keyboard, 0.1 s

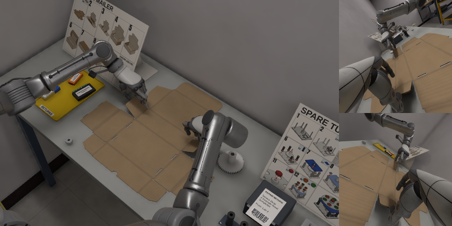R 83 1148 842, -13 98 16, -61 -20 76, 31, tips 14 17 123, 17 81 123, 7 47 80, -11 43 71. L -132 1148 1027, 18 98 -10, -84 20 50, 30, tips 14 -17 123, 17 -81 123, 7 -46 80, -11 -43 71. Base. Camera 1202, 0 76 65, 100 0 0

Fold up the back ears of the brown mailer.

R> r2 x8 thumb 0 1 0 L> r3 x8 thumb 0 -1 0
